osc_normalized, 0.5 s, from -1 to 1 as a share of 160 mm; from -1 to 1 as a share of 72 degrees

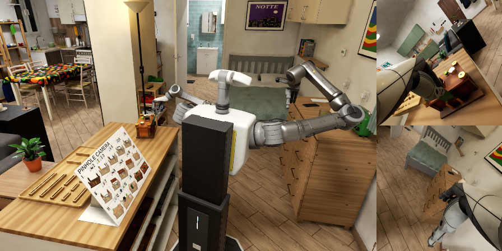R 546 -239 327, 0 0 -100, 100 0 0, 104, tips 9 -10 133, 25 112 135, 7 113 135, -11 113 131. L 369 639 155, -26 16 -95, 50 -82 -28, 0, tips 17 -41 134, 18 -53 135, 7 -49 68, -12 -47 60. Base. Camera -930 -368 808, 79 44 -42, 49 -87 0

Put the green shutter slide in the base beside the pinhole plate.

[0.000, 0.000, 0.000, 0.000, 0.000, 0.000, -1.00, 0.000, 0.000, 0.000, 0.000, 0.000, 0.000, 0.000, 0.000, 0.000, 0.000, 0.000, 0.000, -0.035, -0.007, -0.007, 0.025, -0.054, 0.038, 1.00, 0.000, 0.000, 0.000, 0.000, 0.000, 0.000, 0.000, 0.000, 0.000, 0.000, 0.000, 0.000, 0.000, 0.000, 0.000]
